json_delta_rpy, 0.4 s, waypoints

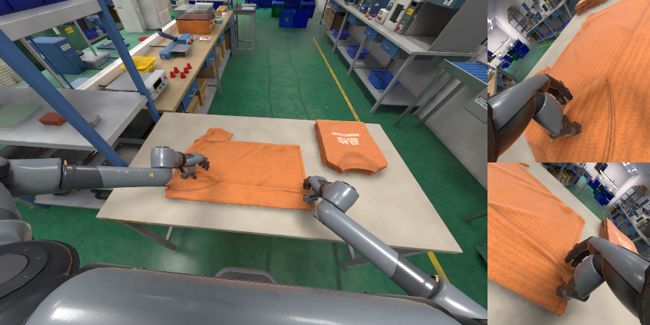R 470 -241 28, 0 0 -100, 100 0 0, 51, tips 17 12 124, 27 80 125, 6 80 124, -16 81 121. L 537 247 35, 0 0 -100, -87 50 0, 52, tips 17 -12 124, 27 -81 125, 6 -80 124, -15 -79 121. Base. Head 5 52. Camera 125 7 658, 61 5 -79, 9 -100 0

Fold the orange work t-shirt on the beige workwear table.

{"right": {"position": {"x": -1.1, "y": 0.2, "z": 4.4}, "grip": 0.54, "thumb": {"thumb_x": 0.0, "thumb_y": -0.1, "thumb_z": 0.1}, "index": {"index_x": 0.2, "index_y": 1.0, "index_z": 0.0}, "middle": {"middle_x": 0.0, "middle_y": 0.7, "middle_z": 0.0}, "ring": {"ring_x": 0.2, "ring_y": 0.3, "ring_z": -0.1}}, "left": {"position": {"x": 0.3, "y": 0.0, "z": 4.0}, "rotation": {"roll": 0.0, "pitch": 0.0, "yaw": 0.5}, "grip": 0.55, "thumb": {"thumb_x": 0.1, "thumb_y": 0.3, "thumb_z": 0.1}, "index": {"index_x": 0.2, "index_y": -1.1, "index_z": -0.1}, "middle": {"middle_x": 0.0, "middle_y": -0.8, "middle_z": 0.1}, "ring": {"ring_x": -0.4, "ring_y": -2.9, "ring_z": 0.0}}, "head": {"pan": -0.1, "tilt": 0.0}}
